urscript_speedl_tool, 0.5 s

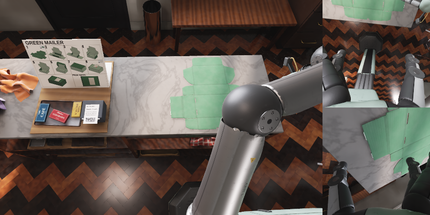R 619 982 482, -35 91 24, -92 -38 11, 126, tips 0 -76 145, 23 102 129, 0 74 147, -23 102 129. L 415 616 296, 0 100 0, 100 0 4, 126, tips 0 76 145, 23 -102 129, 0 -74 147, -23 -102 129. Base. Camera 1940, 1 92 40, 100 -1 0

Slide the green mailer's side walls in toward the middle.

speedl(in_tool([-0.079, 0.169, 0.058, 0.23, -0.13, -0.29]), a=5) # right
rq_move(0) # right
set_thumb([0.000, 0.000, 0.000]) # right
set_index([0.000, 0.000, 0.000]) # right
set_middle([0.000, 0.000, 0.000]) # right
set_ring([0.000, 0.000, 0.000]) # right
speedl(in_tool([0.000, 0.000, 0.000, 0.00, 0.00, 0.00]), a=5) # left
rq_move(0) # left
set_thumb([0.000, 0.000, 0.000]) # left
set_index([0.000, 0.000, 0.000]) # left
set_middle([0.000, 0.000, 0.000]) # left
set_ring([0.000, 0.000, 0.000]) # left
set_base([0.000, 0.000, 0.000])
